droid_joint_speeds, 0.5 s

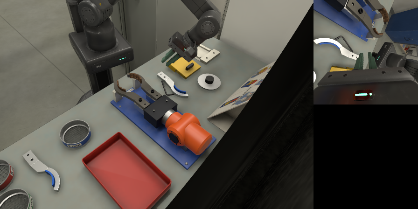R joints -34 45 81 -11 91 -103, 456 138 140, -38 -49 -78, -50 -60 62, 14. Torso joints 436. Base. Camera 1059 -277 723, -55 34 -76, 51 86 2

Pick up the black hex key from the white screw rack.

[0.08, -0.18, 0.29, 0.05, -0.67, -0.36, 0.88, 0.000, 0.000, 0.000, 0.000]
